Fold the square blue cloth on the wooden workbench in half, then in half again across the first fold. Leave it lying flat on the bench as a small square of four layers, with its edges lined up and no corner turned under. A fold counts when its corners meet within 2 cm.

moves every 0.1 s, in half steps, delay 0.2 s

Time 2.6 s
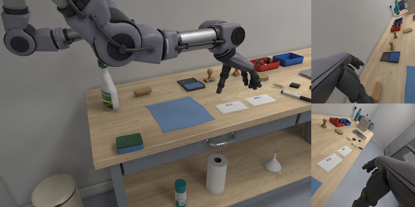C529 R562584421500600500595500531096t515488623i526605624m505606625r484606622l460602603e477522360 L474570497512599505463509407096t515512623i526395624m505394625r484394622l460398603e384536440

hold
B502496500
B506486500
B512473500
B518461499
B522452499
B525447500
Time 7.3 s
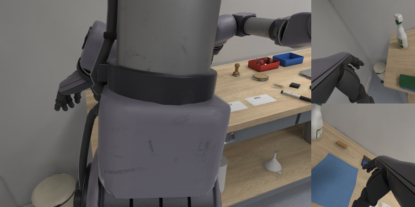C529 R538584451500600500481500598096t515488623i526605624m505606625r484606622l460602603e588522359 L452570373497599513587509452096t515512623i526395624m505394625r484394622l460398603e496536278

B504484525
B503489517
B501493510
hold
hold
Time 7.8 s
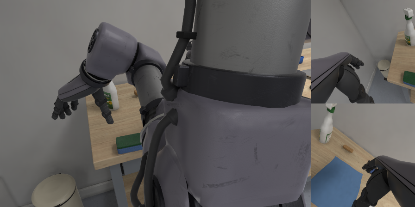C529 R532584452500600500471500596096t515488623i526605624m505606625r484606622l460602603e590522366 L453570366495599512592509461096t515512623i526395624m505394625r484394622l460398603e508536275

hold
hold
R505502503502502499500 L501500504500502500500
R530510519513512501500t500503501i500497501m500496500r500496500l501497501 L505496519505508503500t500497501i500503501m500504500r500504500l501503501
R558518541527522501500t500507501i499493501m500493500r501493500l501495503 L512492538508516506500t500493501i499507501m500507500r501507500l501505503
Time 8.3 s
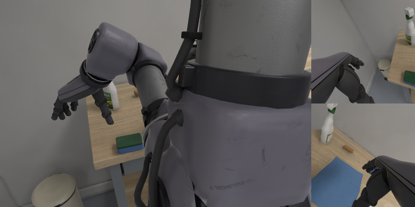C529 R532584452500600500471500596096t515488623i526605624m505606625r484606622l460602603e591522366 L453570366495599512592509461096t515512623i526395624m505394625r484394622l460398603e509536275

R582522555540524504500t500510501i499490501m500490500r501490500l501493503 L517490551510524508500t500490501i499510501m500510500r501510500l501507503
R590522561551518507500t500511500i499490500m500490500r501490500l501494503 L520488563515528509500t500489500i499510500m500510500r501510500l501506503
R580522554556500510500t500510500i499491500m500489500r501490500l501495502 L524486568515530511500t500490500i499509500m500511500r501510500l501505502
R562522542554482511500t500510500i499490500m500489500r501490500l501494502 L525484572516530514500t500490500i499510500m500511500r501510500l501506502
R542518526548468510500t500510500i499490500m500489500r501490500l502492502 L524486570516528514500t500490500i499510500m500511500r501511500l502508502
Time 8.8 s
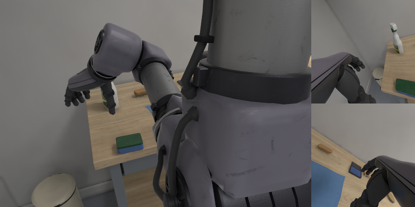C529 R549589466498595532487468594078t515500624i525593626m505594625r485594622l462594607e598527362 L457567378493597522582519446078t515500624i525407626m505406625r485406622l462406607e512537279

R531512515544458509500t500511500i499490500m500489500r501489500l502491501 L525488572516528512500t500489500i499510500m500511500r501511500l502509501
R524500506542454510500t500511500i499490500m500489500r501489500l502490501 L526492570514526513500t500489500i499510500m500511500r501511500l502510501
R522486505538452511500t500510500i499490500m500489500r501489500l502491500 L527492572514524513500t500490500i499510500m500511500r501511500l502509500
R515472500532446510500t500508500i499495500m500495500r500495500l502490500 L529494571513524511500t500492500i499505500m500505500r500505500l502510500
R504462499523440510500t500502500i500495500m500496500r500496500l501496500 L528496569511522510500t500498500i500505500m500504500r500504500l501504500
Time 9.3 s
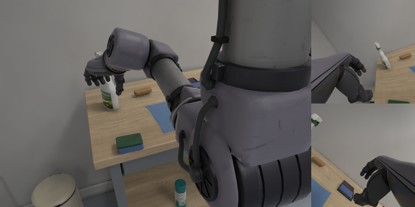C529 R558590472474573563464432564045t515516624i523577626m505576625r487577622l465580609e613530365 L464564398488592537562536431045t515484624i523423626m505424625r487423622l465420609e519539289

R489464497506442507500t500503500l501496500 L527496572508520508500t500497500l501504500
R479472499488452501500i500496499 L529496571505520505500i500504499
R472478503475464492500t500501500i500499500l500499500 L527498572503520503500t500499500i500501500l500501500
R473482509472476487500t500501500l500499500 L528500569500518500500t500499500l500501500
R475480515469486483500i500501500 L529502571495520497500i500499500
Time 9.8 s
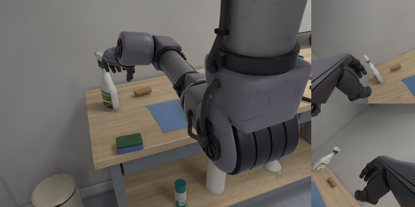C529 R554582471442568545443427537032t515523624i522569625m505571625r487571622l467572609e618524377 L473563419490588546543546422032t515477624i522431625m505430625r487429622l467428609e523539306

R478476518468496481500 L531504571493520496500
R477474516470502481500 L532506568488520495500
R477472514470508481500 L537508569486522493500
R478470510470514481500 L537508569485524491500
R474468505470518481500 L538510567483526490500
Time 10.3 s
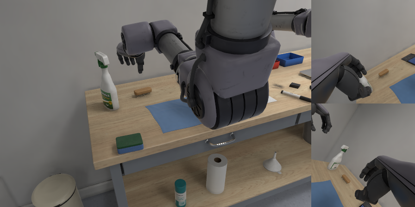C529 R549576474452586520431450552032t515523625i523570625m505570625r487571622l467572609e608520379 L482565438501592539529537412032t515477625i523430625m505430625r487429622l467428609e521534325

R473468499470524481500 L539508564480528489500
R476468496472526480500 L537504556481526490500
R481472490475526482500 L532502543485522491500
R487476491482522486500 L526500535488518493500
R493486496490514492500 L513498519493510496500
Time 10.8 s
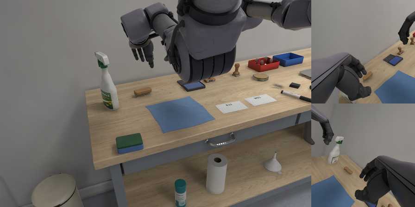C529 R544569473468595505437475574032t515523625i523570625m505570625r487571622l467572609e597518377 L492567452516596524512522403032t515477625i523430625m505430625r487429622l467428609e517527341

hold
hold
hold
hold
R499506498 L500506500
